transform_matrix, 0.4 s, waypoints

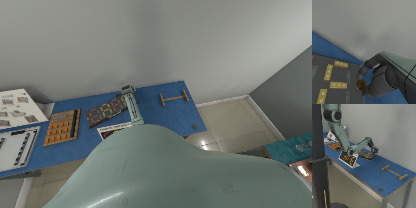R 712 53 52, 0 0 -100, 98 -18 0, 0, tips 4 44 149, 36 71 149, 8 54 84, -14 50 75. Base. Camera 95 -18 863, 50 -14 -86, -26 -96 0
matrix: 0.182 0.983 0.005 0.712 0.983 -0.182 0.001 0.053 0.002 0.004 -1.000 0.052; gripper: 0.000; thumb: 0.004 0.044 0.149; index: 0.036 0.071 0.149; middle: 0.008 0.054 0.084; ring: -0.014 0.050 0.075
base: 0.000 0.000 0.000

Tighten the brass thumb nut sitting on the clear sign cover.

matrix: 0.182 0.983 0.005 0.712 0.983 -0.182 0.001 0.053 0.002 0.005 -1.000 0.052; thumb: 0.015 0.047 0.148; index: 0.029 0.067 0.147; middle: 0.008 0.054 0.083; ring: -0.014 0.051 0.073
base: 0.000 0.000 0.001
